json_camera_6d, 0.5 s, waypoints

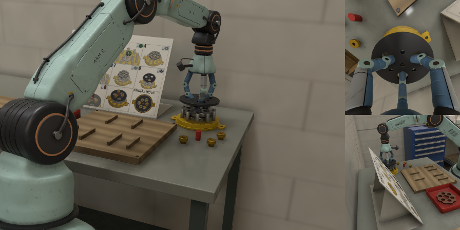R 92 -56 1228, -6 95 31, -9 -32 95, 37, tips 0 -26 145, 23 13 145, -23 13 145. Base. Camera 409, 6 -95 -31
{"arm": {"position": [0.092, -0.056, 1.228], "rotation": [-0.995, -0.026, -0.099, -0.086, -0.316, 0.945], "gripper": 0.037, "thumb": [0.000, -0.026, 0.145], "index": [0.023, 0.013, 0.145], "middle": [-0.023, 0.013, 0.145]}, "base": [0.000, 0.000, 0.000]}

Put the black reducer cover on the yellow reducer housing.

{"arm": {"position": [0.091, -0.045, 1.231], "rotation": [-0.995, -0.026, -0.099, -0.086, -0.316, 0.945], "gripper": 0.022, "thumb": [0.000, -0.004, 0.134], "index": [-0.008, -0.004, 0.126], "middle": [0.005, 0.000, 0.129]}, "base": [0.000, 0.000, 0.000]}
